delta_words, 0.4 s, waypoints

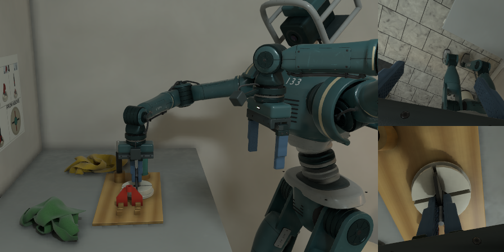R -165 485 1182, 0 100 0, 100 0 10, 10. L 172 273 811, 0 100 0, -30 0 95, 110. Base. Camera 1401, 0 25 97, 100 -1 0

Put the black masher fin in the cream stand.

R open 28 B500500500
